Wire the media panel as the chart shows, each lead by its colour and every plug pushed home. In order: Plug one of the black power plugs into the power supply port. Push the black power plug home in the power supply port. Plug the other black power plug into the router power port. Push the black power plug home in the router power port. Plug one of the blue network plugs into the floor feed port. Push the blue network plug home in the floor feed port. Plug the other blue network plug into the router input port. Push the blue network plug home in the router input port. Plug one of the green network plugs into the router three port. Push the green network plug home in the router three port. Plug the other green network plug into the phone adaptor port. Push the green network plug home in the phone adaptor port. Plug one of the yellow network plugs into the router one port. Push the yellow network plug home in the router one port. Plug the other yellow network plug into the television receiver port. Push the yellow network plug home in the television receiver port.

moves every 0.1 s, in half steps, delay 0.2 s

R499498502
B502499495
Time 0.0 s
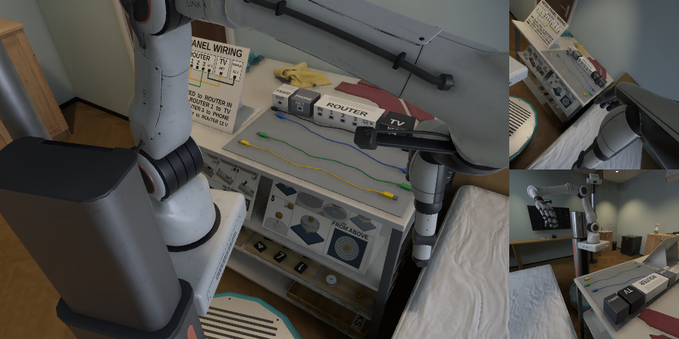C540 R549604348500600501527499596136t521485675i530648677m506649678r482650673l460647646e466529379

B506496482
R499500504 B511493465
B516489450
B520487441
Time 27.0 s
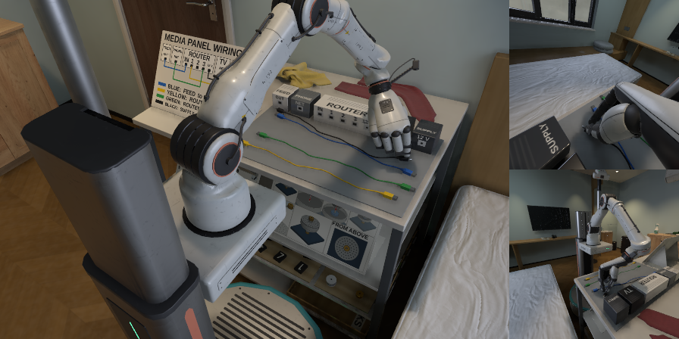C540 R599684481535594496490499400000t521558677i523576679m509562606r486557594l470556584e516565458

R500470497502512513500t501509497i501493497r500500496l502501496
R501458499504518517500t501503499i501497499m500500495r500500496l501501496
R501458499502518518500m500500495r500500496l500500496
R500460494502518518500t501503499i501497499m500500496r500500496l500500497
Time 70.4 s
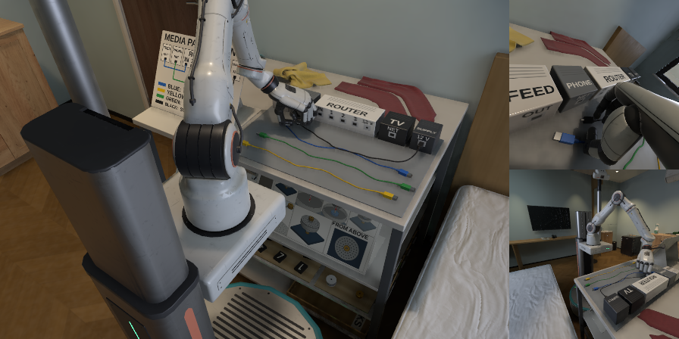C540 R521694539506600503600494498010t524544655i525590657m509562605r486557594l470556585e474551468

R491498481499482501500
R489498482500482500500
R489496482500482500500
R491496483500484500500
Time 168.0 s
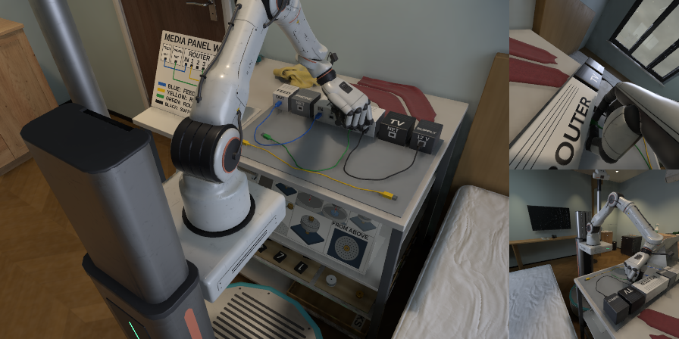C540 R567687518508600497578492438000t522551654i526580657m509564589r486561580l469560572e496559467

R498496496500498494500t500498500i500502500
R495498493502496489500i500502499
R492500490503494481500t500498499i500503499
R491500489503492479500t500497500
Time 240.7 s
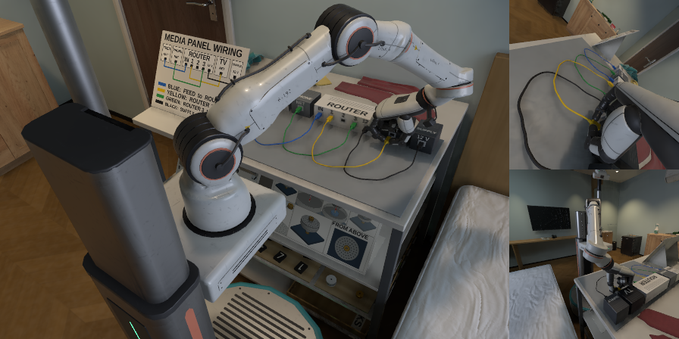C540 R589688498503599514417494556001t525550655i526581656m509564590r485561580l469559573e536573438

R502496504
R503494503
R501494501
hold
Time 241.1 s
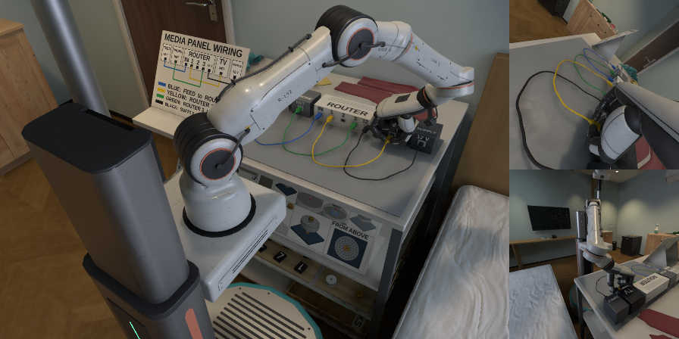C540 R590687499503599514417494556001t525550655i526581656m509564590r485561580l469559573e536574438

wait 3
R499498499
R501498499
hold
R501498501
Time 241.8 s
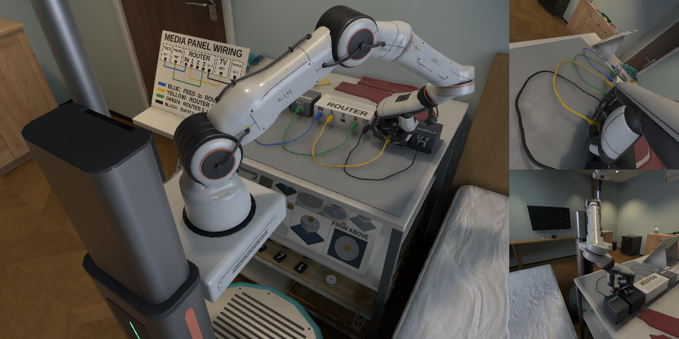C540 R590687499503599514417494556001t525550655i526581656m509564590r485561580l469559573e537574438

R502498504
R500500506
hold
hold
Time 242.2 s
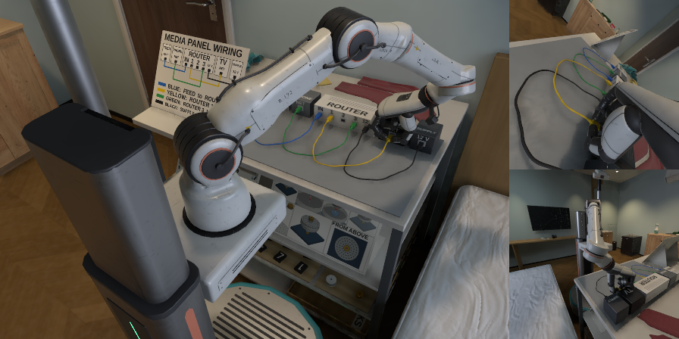C540 R591687500503599514417494556001t525550655i526581656m509564590r485561580l469559573e537575438

Rt500504498i500496498
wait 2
R501496501501500499500t500505498i501495498
R503496503504500498500t500506498i501494498m500500499r500500499
R503496503507500495500t500507497i501493497
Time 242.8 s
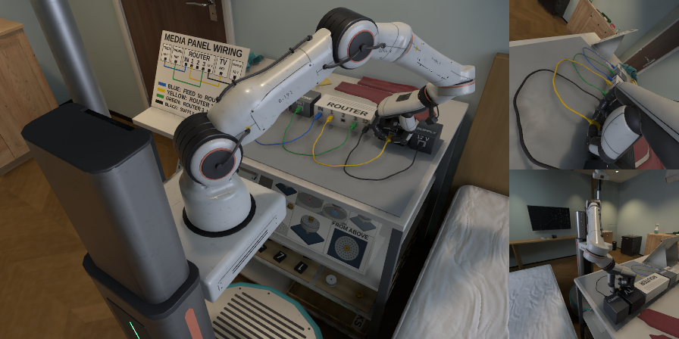C540 R591687500503599514417494556001t525550654i526581656m510564590r485561580l469559573e537575438

R501498501510500492500t500508497i501492497
R501498501514500491500t501509496i502492496
R503496503515500489500l501500499
R503496503515500489500
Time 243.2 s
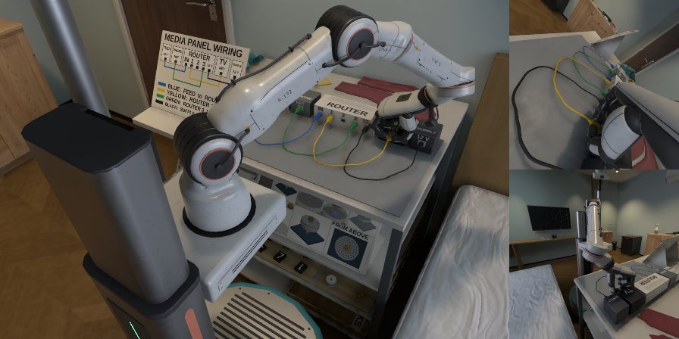C540 R591687500508597521417494556000t525551654i526580656m510564589r486561580l469559573e536572437

R502496504515500489500i501492496
R502496504515500489500
R504496504511500491500
R504496501507500495500
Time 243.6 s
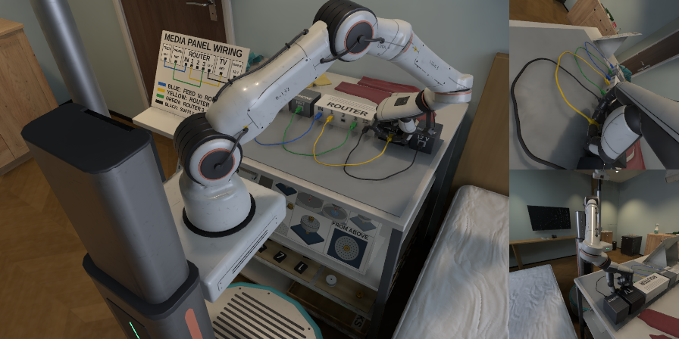C540 R592687501515593532417495555000t526551654i526580656m510564589r486561579l469559572e535568434

hold
hold
hold
hold
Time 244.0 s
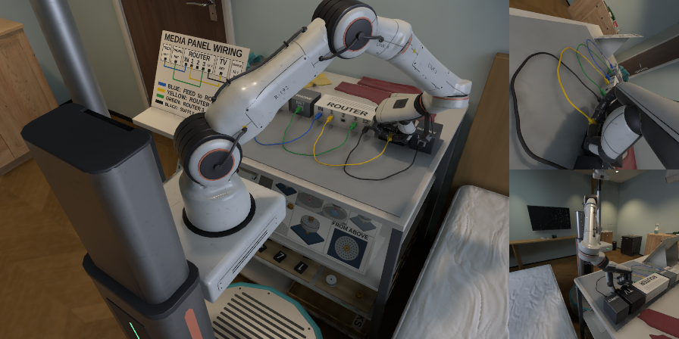C540 R592687502517592535416495555001t526550654i526581656m510564589r486561579l469559572e534567433

R500498500t500504498i501495498
Rt500499500i500499500
Ri500501500
R500498497t500499500i500502500
R497500494500502500500t500498500i500502500
R492502490497504500500t500497500i500502500
R490502491t500498500i499502500
R490500491500504500500
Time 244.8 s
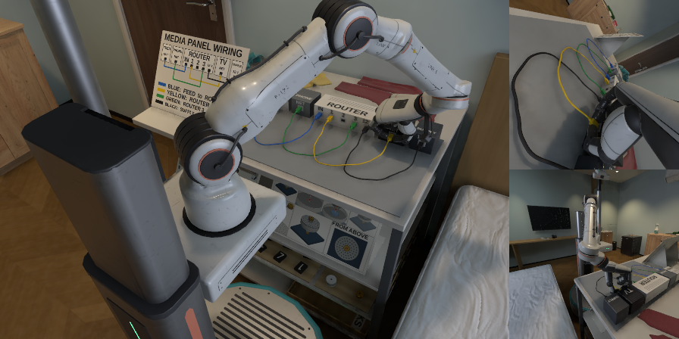C540 R592687501518592534417495556005t526548654i526584657m510564589r486561579l469559572e534567433

R490502491500504500500t499500500i499502500m500498506r500497504l501498505
R490504491499502501500m500499508r500496505l500498504
Rt499499501m499500508r500500507l501498508
Rm499500509r500499505l501499505
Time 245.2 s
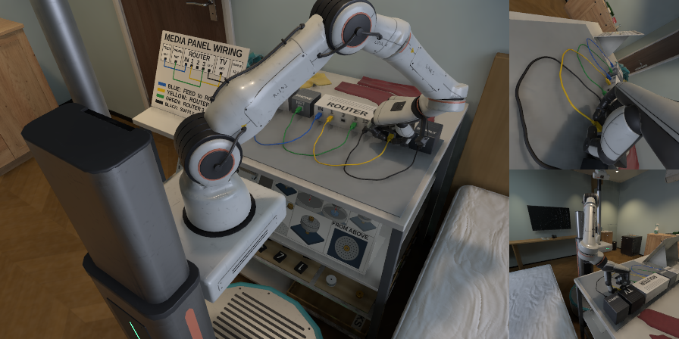C540 R590688499518593533419495558006t525547654i525587657m510562595r486558583l469557576e533565432

R497498500
Rm500499505r500500503l500500502
Rm500500503r500500503l500500502
Rr500500503l500500502
